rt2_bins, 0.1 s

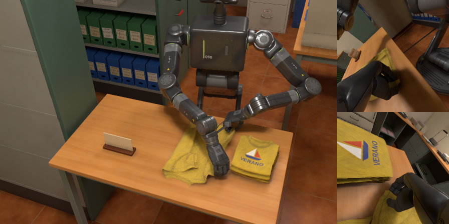R 616 91 15, -3 -2 -100, 76 65 -3, 18, tips 14 29 125, 21 64 125, 4 62 125, -13 62 122, -27 63 110. L 331 123 16, -1 -4 -100, 18 98 -4, 18, tips 15 -30 124, 21 -63 126, 4 -63 125, -12 -62 122, -28 -65 109. Base. Camera 1717 157 1260, -75 -20 -64, -22 98 -5

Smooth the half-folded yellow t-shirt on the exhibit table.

0 127 128 128 128 128 128 233 128 129 128 128 127 128 128 127 128 128 126 128 128 126 128 128 127 128 128 128 128 229 128 127 128 128 129 128 128 129 128 128 129 128 128 129 128 128 128 128
